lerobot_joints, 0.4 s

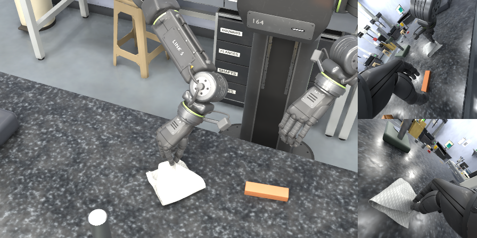R joints 107 18 -124 83 71 -72 108, 627 -124 52, 2 -1 -100, 80 -60 2, 0, tips 12 32 105, 15 44 106, 5 38 53, -8 36 47, -18 35 42. L joints 97 52 -88 112 80 -62 28, 521 128 147, 0 0 -100, -81 59 0, 49, tips 13 -8 104, 18 -70 105, 3 -70 105, -10 -70 102, -23 -72 92. Torso joints 656. Camera 1239 143 836, -66 -27 -70, -38 93 0
{"right_j1.pos": 107.3, "right_j2.pos": 17.7, "right_j3.pos": -123.7, "right_j4.pos": 82.8, "right_j5.pos": 71.3, "right_j6.pos": -72.3, "right_j7.pos": 107.7, "right_grip.pos": 0, "right_thumb_x.pos": 12.3, "right_thumb_y.pos": 31.6, "right_thumb_z.pos": 105.4, "right_index_x.pos": 14.5, "right_index_y.pos": 43.8, "right_index_z.pos": 105.8, "right_middle_x.pos": 5.2, "right_middle_y.pos": 37.8, "right_middle_z.pos": 52.8, "right_ring_x.pos": -8.4, "right_ring_y.pos": 35.8, "right_ring_z.pos": 46.9, "right_little_x.pos": -18.2, "right_little_y.pos": 35.1, "right_little_z.pos": 42.5, "left_j1.pos": 97.1, "left_j2.pos": 51.8, "left_j3.pos": -87.7, "left_j4.pos": 112.3, "left_j5.pos": 80.2, "left_j6.pos": -62.3, "left_j7.pos": 28.2, "left_grip.pos": 61, "left_thumb_x.pos": 12.8, "left_thumb_y.pos": -8.4, "left_thumb_z.pos": 104.4, "left_index_x.pos": 18.0, "left_index_y.pos": -70.1, "left_index_z.pos": 105.0, "left_middle_x.pos": 3.4, "left_middle_y.pos": -70.0, "left_middle_z.pos": 105.5, "left_ring_x.pos": -10.5, "left_ring_y.pos": -70.1, "left_ring_z.pos": 102.4, "left_little_x.pos": -23.2, "left_little_y.pos": -71.8, "left_little_z.pos": 91.7, "t1.pos": 655.7}

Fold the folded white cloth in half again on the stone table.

{"right_j1.pos": 106.9, "right_j2.pos": 18.7, "right_j3.pos": -121.9, "right_j4.pos": 80.9, "right_j5.pos": 75.2, "right_j6.pos": -71.7, "right_j7.pos": 102.4, "right_grip.pos": 0, "right_thumb_x.pos": 13.4, "right_thumb_y.pos": 45.0, "right_thumb_z.pos": 100.6, "right_index_x.pos": 15.2, "right_index_y.pos": 33.7, "right_index_z.pos": 102.0, "right_middle_x.pos": 5.2, "right_middle_y.pos": 37.9, "right_middle_z.pos": 52.9, "right_ring_x.pos": -8.8, "right_ring_y.pos": 35.3, "right_ring_z.pos": 47.4, "right_little_x.pos": -17.6, "right_little_y.pos": 34.4, "right_little_z.pos": 43.1, "left_j1.pos": 97.1, "left_j2.pos": 51.8, "left_j3.pos": -87.7, "left_j4.pos": 112.3, "left_j5.pos": 80.1, "left_j6.pos": -62.3, "left_j7.pos": 28.3, "left_grip.pos": 61, "left_thumb_x.pos": 12.9, "left_thumb_y.pos": -8.5, "left_thumb_z.pos": 104.4, "left_index_x.pos": 18.0, "left_index_y.pos": -70.2, "left_index_z.pos": 105.0, "left_middle_x.pos": 3.4, "left_middle_y.pos": -70.2, "left_middle_z.pos": 105.5, "left_ring_x.pos": -10.5, "left_ring_y.pos": -70.3, "left_ring_z.pos": 102.4, "left_little_x.pos": -23.5, "left_little_y.pos": -71.9, "left_little_z.pos": 92.1, "t1.pos": 655.7}
